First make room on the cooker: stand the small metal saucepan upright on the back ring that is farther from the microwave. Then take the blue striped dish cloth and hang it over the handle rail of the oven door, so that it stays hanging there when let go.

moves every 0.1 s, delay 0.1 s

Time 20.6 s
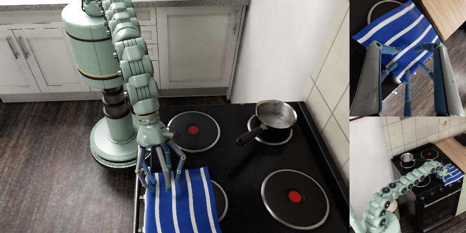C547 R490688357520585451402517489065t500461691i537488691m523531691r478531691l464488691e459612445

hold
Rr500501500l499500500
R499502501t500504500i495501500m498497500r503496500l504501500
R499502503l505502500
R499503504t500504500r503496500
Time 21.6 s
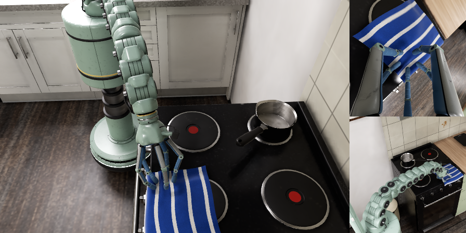C547 R489689359520585450402517489047t500470691i529491691m519526691r484522691l474492691e459607446

R499503503t500504500i496501500m498497500r502497500l503501500
R499503503t500504500i496501500m497496500r502497500l503501501
R499503503t500504500i496501500m497496500r502497501l502501501
R499503503t500504500i496501500m497496500l502501501
R499504503t500504500i496501500m497496500r502497501l503501501
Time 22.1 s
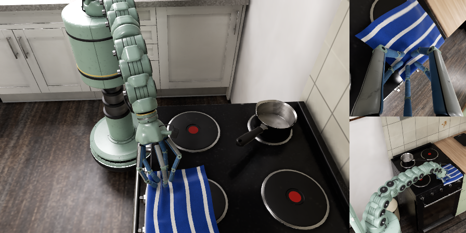C547 R489690361520585450402517489033t500476691i523493691m515521692r489515691l482494691e458605447

R499504503t500504500i496501500m497496500r502497500l503501501
R499504503t500504500i496501500m497496500r502497500l502501501
R498504503t500504500i496501500m497496500r502498501l502501501
Rt500504500i496501500m497496500r501498501l502501501
Rt500504500i496501500m497496500r501498501l501500501
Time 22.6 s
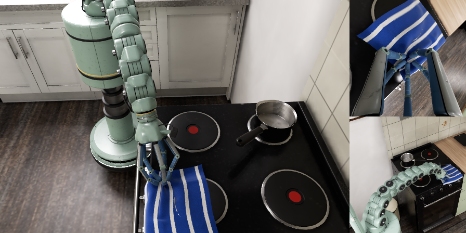C547 R488691363520584450402517489018t500483691i517495691m511515692r494509690l489497690e458604447

Rt500504500i496501500m497496500r502497501l503501501
Rt500504501i496501500m497496500
Rt500504500i496501500m497496500r503496500l504501500
Rt500505500i496501500m497496500r500500499l505502500
Rt500505500i496501500m497496500r500500499l506502500
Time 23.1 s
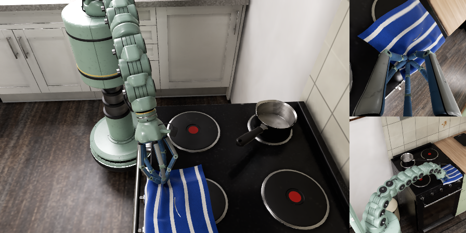C547 R488691363520584450402517489009t500489691i511496691m506509692r494508692l490497692e458603448

Rt500505500i496501500m497496500l501500499
Rt500505500i495502500m496495500
Rt500506499i494502499m496495499l500500499
Rt500507499i493502499m496494499r500501501
Rt500508499i492502499m495493499
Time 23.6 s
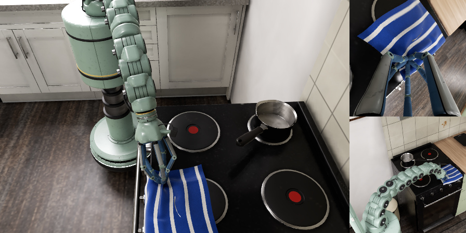C547 R488691363520585450402517489004t500493693i509497693m504505693r494509691l491497691e458603448

hold
Rt500508498i490503498
Rt500514494i483506492m489485492r507491496l512504496
Rt500530484i461513477m476467476r520473483l533511482
Rt500544473i445518459m466453458r530458467l550516466
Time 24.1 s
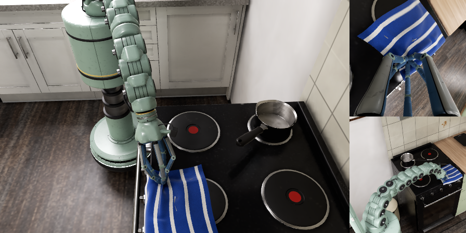C547 R488691363520584450402517489002t500495694i507498694m503504694r494508691l491497691e458603448

Rt500546469i441519453m464450452r532455462l554517460
Ri441519454m465452454
Rt500543471
Rr530458465
R500499500
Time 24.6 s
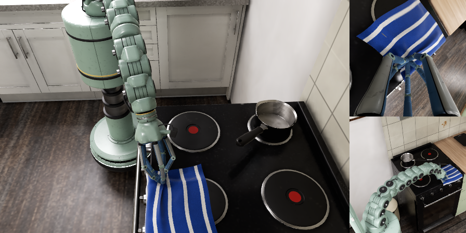C547 R488691363520585451402517489000t500498691i506498693m502502693r496505689l493498691e458603447

R500492501
R499483502
R497474503
R496468504501501500500
R495459503502502500500
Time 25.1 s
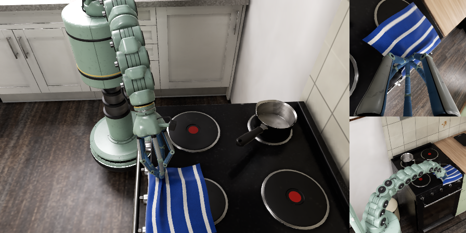C547 R487684364520585450402517489000t500499691i506498693m502503694r496506689l493498691e457597449

R493453502503504500500
R490451502503505499500
R489448501503505499500e492468504
R487449502503505499500
R483452503503505500500
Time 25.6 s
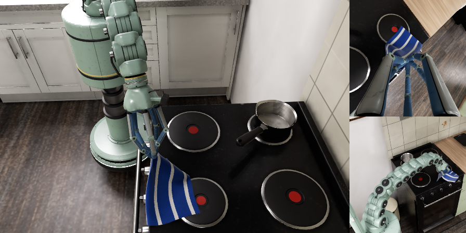C547 R482658365518586452402519497000t500499691i506498693m502503694r496506689l493498691e454580452

R477455506504505500500
R470460509505505500500
R466469509506505502500
R466476510506504503500
R468485510506504503500
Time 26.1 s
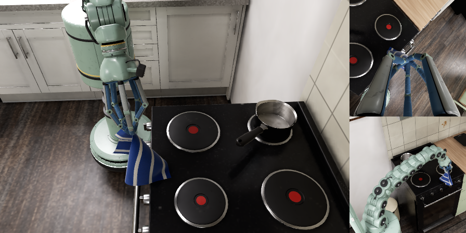C547 R468639370513589457402518507000t500499691i506498693m502503694r496506689l493498691e447566454

R472490509505503502500
R479495507504502502500e489493499
R486497504e493496499
R492499502501501501500e498500500
Re501501499
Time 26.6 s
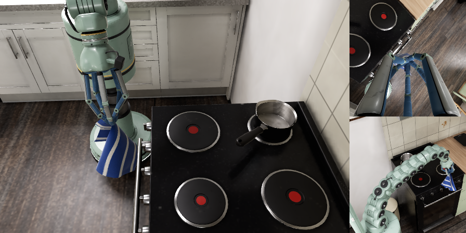C547 R456635373510592462402515511000t500499691i506498693m502503694r496506689l493498691e441562455

R500500500
hold
hold
hold
hold
